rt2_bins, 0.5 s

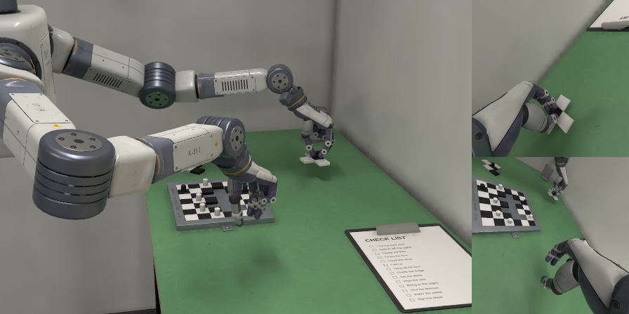R 502 -232 903, 0 0 -100, 75 67 0, 30, tips 15 24 124, 24 70 125, 6 69 125, -10 40 66, -21 39 60. L 783 179 872, 0 0 -100, -95 30 0, 6, tips 15 -37 124, 24 -58 125, 6 -58 125, -10 -41 59, -22 -41 54. Base. Camera 265 -1307 1432, 18 92 -35, 98 -20 0

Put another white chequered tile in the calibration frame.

0 128 128 128 128 128 128 175 128 128 128 128 128 128 128 128 128 128 128 128 128 128 128 87 114 133 128 128 62 255 128 126 128 128 129 128 128 129 128 128 127 128 128 128 127 128 128 128
